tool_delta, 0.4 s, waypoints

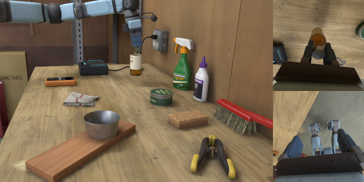R -375 113 526, 0 100 0, -49 0 -87, 94. L 5 143 1182, 18 98 4, 18 0 -98, 29. Camera 337, 1 30 95, 100 -2 0

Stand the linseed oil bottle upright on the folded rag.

R500500500500500500500 L394594478499499500471
